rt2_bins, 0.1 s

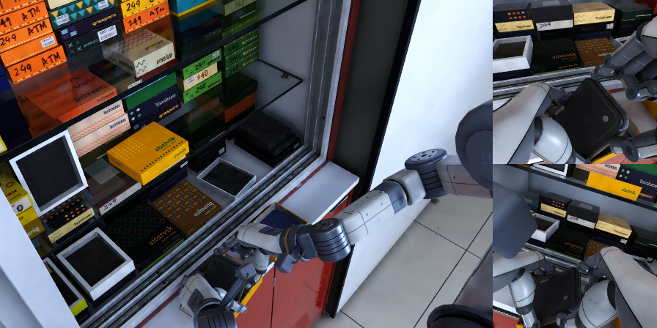R 457 75 91, 24 40 -88, 97 -5 24, 48, tips 14 8 124, 14 98 126, 6 44 69, -10 41 61, -21 40 55. L 468 112 31, 6 -55 -83, -100 -10 0, 96, tips 14 12 123, 21 -105 124, 4 -104 126, -13 -103 122, -28 -99 105. Camera 98 424 864, 49 -53 -69, -74 -68 -1

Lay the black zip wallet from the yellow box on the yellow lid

0 128 128 128 128 128 128 168 128 128 128 128 128 128 128 128 128 128 128 128 128 128 128 128 126 132 120 124 129 0 128 130 128 128 127 128 128 127 128 128 126 128 128 126 127
